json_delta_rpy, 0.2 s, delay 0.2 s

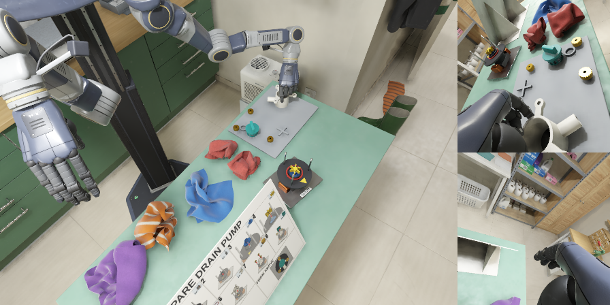R 544 -59 527, 0 0 -100, 100 0 0, 96, tips 15 -12 123, 21 106 124, 4 106 125, -13 107 122, -28 104 102. L 182 631 63, 0 0 -100, -81 59 0, 35, tips 15 -12 124, 15 -80 125, 6 -43 69, -10 -40 61, -21 -39 55. Base. Camera 929 82 966, -54 20 -82, 44 90 -7

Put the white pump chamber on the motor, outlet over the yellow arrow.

{"left": {"position": {"x": 3.1, "y": -1.0, "z": 6.8}, "rotation": {"roll": -0.1, "pitch": 0.1, "yaw": 1.0}, "grip": 0.21, "middle": {"middle_x": 0.0, "middle_y": 0.0, "middle_z": -1.7}, "ring": {"ring_x": 0.1, "ring_y": -0.1, "ring_z": -1.5}, "little": {"little_x": 0.0, "little_y": 0.0, "little_z": -0.9}}}
